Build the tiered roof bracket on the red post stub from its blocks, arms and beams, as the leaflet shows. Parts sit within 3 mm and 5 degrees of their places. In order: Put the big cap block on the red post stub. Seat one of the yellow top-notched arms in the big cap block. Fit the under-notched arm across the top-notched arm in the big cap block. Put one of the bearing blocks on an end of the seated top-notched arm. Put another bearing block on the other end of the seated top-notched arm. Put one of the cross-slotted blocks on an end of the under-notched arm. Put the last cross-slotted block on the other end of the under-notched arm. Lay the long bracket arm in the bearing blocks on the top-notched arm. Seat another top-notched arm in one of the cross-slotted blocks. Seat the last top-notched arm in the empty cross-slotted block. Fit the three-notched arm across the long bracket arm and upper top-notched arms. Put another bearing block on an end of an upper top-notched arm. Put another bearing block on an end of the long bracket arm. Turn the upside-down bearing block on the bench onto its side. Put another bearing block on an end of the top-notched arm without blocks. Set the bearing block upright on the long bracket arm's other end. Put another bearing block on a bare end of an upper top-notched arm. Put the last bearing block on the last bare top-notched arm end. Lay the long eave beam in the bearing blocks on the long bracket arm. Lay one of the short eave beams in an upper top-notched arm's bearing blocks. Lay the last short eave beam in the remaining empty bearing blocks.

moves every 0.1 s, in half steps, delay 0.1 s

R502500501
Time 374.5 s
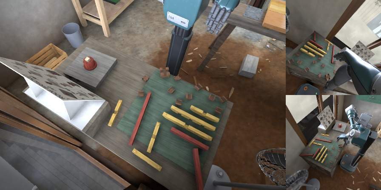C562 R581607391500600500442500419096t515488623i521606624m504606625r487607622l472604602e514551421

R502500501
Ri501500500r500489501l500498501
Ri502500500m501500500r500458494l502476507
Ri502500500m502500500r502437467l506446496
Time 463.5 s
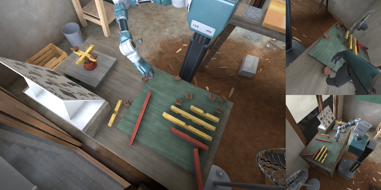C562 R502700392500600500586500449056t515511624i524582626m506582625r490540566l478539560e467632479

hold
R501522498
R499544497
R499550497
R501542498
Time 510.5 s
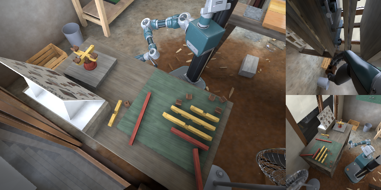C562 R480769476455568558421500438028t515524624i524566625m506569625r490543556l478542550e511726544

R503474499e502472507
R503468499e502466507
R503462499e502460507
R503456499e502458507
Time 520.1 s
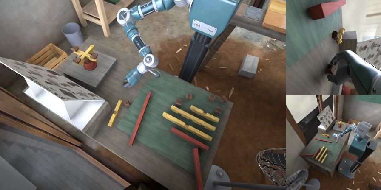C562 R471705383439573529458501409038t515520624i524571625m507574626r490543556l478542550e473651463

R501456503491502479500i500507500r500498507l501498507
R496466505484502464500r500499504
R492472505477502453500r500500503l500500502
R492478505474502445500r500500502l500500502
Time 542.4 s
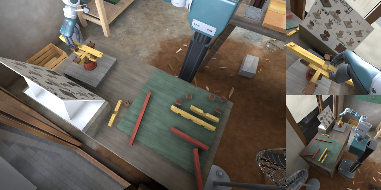C562 R402660417504600498457500410015t514532624i523562625m506562625r490543556l478542551e471616493

hold
R504498500
R504498500
hold
hold
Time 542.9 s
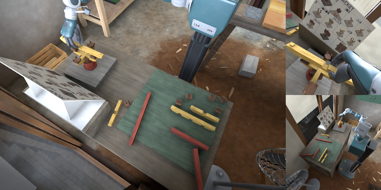C562 R403660417504600498456500410015t514532624i523562625m506562625r490543556l478542551e471617494

hold
hold
R506496500
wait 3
R502502501492500493500
R501508503487500489500
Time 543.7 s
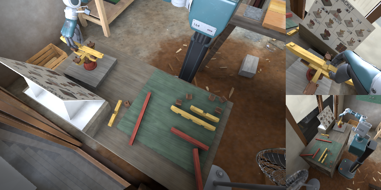C562 R403660417505600498457500410015t514532624i523562625m506562625r490543556l478542551e471617494

R501508503490500492500
R504504501
R504500500
hold
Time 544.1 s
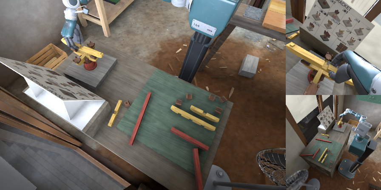C562 R403662417510599492456497410015t514532624i523562625m506562625r490543556l478542551e472617494

hold
hold
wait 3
R504500501
R502504501
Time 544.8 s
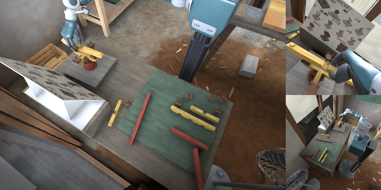C562 R403662417510599492456497410015t514532624i523562625m506562625r490543556l478542551e471617494

R502504501t501514496i500493498m500493497
R504504500
R504504500
R504504501
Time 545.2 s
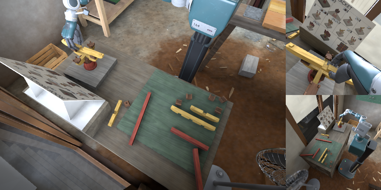C562 R403664417510599492456497410015t514531624i524562625m506562625r490543556l478542551e471618493

R504502501
hold
hold
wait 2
R503502499503502499500
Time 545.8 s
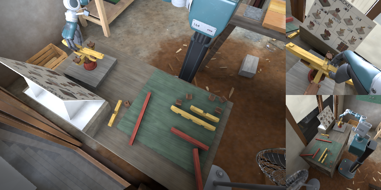C562 R403665417510599492456497410015t514531624i524562625m506562625r490543556l478542551e471618493

R501506498503504497500
R503506499
hold
hold
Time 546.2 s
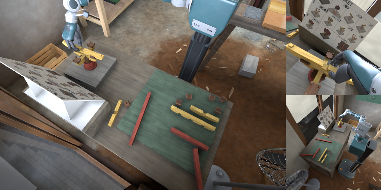C562 R402666417511599493455499411015t514531624i524561625m506562625r490543556l478542551e471618493

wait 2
R502498501t501507498i499497499m500496498
Rt500501500i500500501m500499500
Rt500499500i500501500m500501500
Rt500499500i500502500m500502500
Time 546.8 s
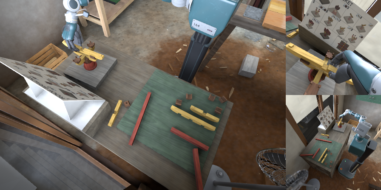C562 R402666417511599493455499411018t514530624i524563626m506563625r490543556l478542551e471618492

R504496501t500498500m500502500
R504492501t500498500i500503500m500503500
R503468499t500492500i500508500m500508500r500500503l500498503
R506444496r500499503
R520448493t501495500r500498507l501498506
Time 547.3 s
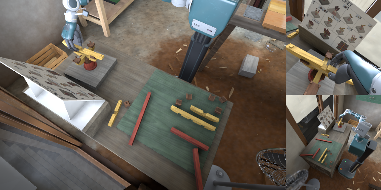C562 R402662417511599493455499411029t514525624i524569626m506569625r490542557l478541552e471617492

R540466485i500502500r500499504l500500504
R573482470r500500504l501500502
R603488453502502501500r500500502l500500502
R622492443r500500502
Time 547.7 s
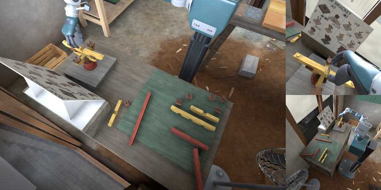C562 R413655412511599493455499411035t515521624i524572626m506572625r490541563l478540557e473616498

R626492438501502503500r500500502
R625496440l501500501
R624498442502500501500l501500501
R626502443502500501500r500499501
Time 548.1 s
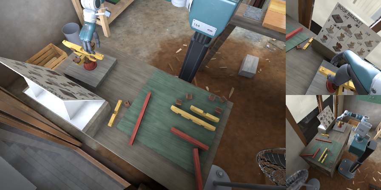C562 R439654399509599495453499412035t515521624i524572626m506572625r490541565l479540558e474615500

R629504442501502503500l500499501
R630508440e481502461
R628510439502500501500e476504446
R626510438502500501500e473506424
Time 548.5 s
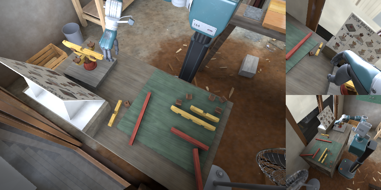C562 R466656386507600495453499412035t515521624i524572626m506572625r490540566l479539560e470616491

R626514438502502501500e473508408
R625516440501502503500e476516399
R626520443e484520385
R626524443502502501500e490520372
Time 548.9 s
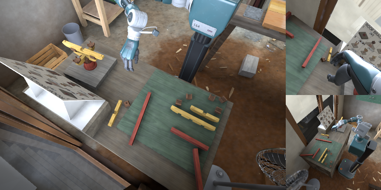C562 R492659373505600497452500412035t515521624i524572626m506572625r490540566l479539560e465619468

R624530444e503522362
R622530443501500503500e518526357
R622532443501500503500e534528354
R623536446501502503500e547528358
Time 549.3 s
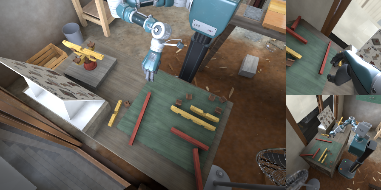C562 R518665361504600498451500413035t515521624i524572626m506572625r490540566l479539560e469625436

R621540445501502503500e562530363
R619540445e573530376
R617542444501500503500e584534386
R619544446e593530396
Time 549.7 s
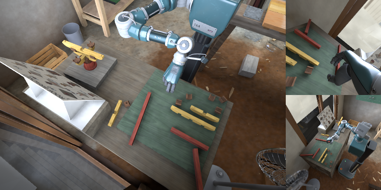C562 R543674349503600499450500413035t515521624i524572626m506572625r490540566l479539560e484631408

R622546448501502503500
R620546449
R615544451
R595540459499500502500e591520451
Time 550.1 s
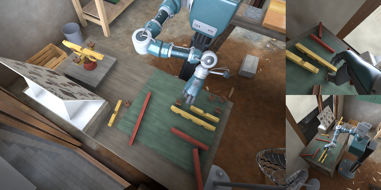C562 R569684337501600500449501414035t515521624i524572626m506572625r490540566l479539560e507638390

R570538469
R536540484e540530491
R512542496e517548511
R501528503e504536512
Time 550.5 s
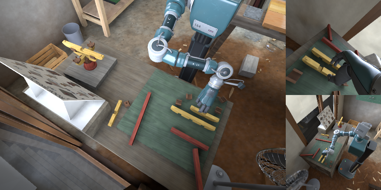C562 R581693331500600501449500414035t515521624i524572626m506572625r490540566l479539560e518645387

hold
R499500502500500500500
hold
hold
